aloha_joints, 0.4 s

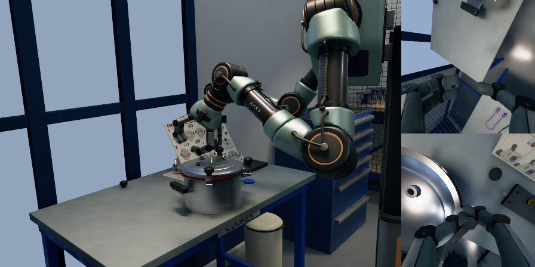R joints 29 -6 77 -6 -105 75, 564 -189 197, 1 0 -100, 29 -96 0, 3, tips 0 -10 142, 12 0 144, -12 21 149. L joints -12 28 141 19 -90 21, 437 282 319, 58 0 -81, -81 0 -58, 25, tips 0 22 130, 12 -20 131, -12 -20 130. Torso joints 944. Base. Camera -45 1125 556, 45 -87 -20, -89 -45 -4
[-0.206, 0.490, 2.463, 0.326, -1.573, 0.373, 0.20, 0.000, 0.022, 0.130, 0.012, -0.020, 0.131, -0.012, -0.020, 0.130, 0.499, -0.111, 1.337, -0.098, -1.829, 1.302, 0.03, 0.000, -0.010, 0.142, 0.012, 0.000, 0.144, -0.012, 0.021, 0.149, 0.944, 0.000, 0.000, 0.000]

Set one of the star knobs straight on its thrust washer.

[-0.201, 0.480, 2.464, 0.321, -1.581, 0.366, 0.20, 0.000, 0.022, 0.130, 0.012, -0.021, 0.130, -0.012, -0.020, 0.130, 0.488, -0.108, 1.330, -0.098, -1.820, 1.295, 0.00, 0.000, 0.005, 0.135, 0.012, -0.011, 0.137, -0.012, -0.005, 0.138, 0.943, 0.000, 0.000, 0.001]
